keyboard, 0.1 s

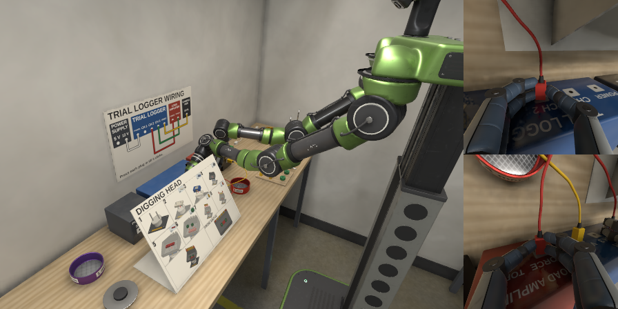R -60 704 1127, -26 90 -34, -38 -42 -82, 9, tips 0 -14 144, 12 12 146, -12 12 146. L -167 706 949, -19 96 -21, -54 -28 -79, 9, tips 0 14 144, 12 -13 145, -12 -12 146. Base. Camera 766, 2 47 88, 100 -4 0

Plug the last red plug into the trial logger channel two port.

R> d1 x9 L> r1 w1 x9 thumb 0 -1 -1 index 0 -2 3 middle 0 -1 1
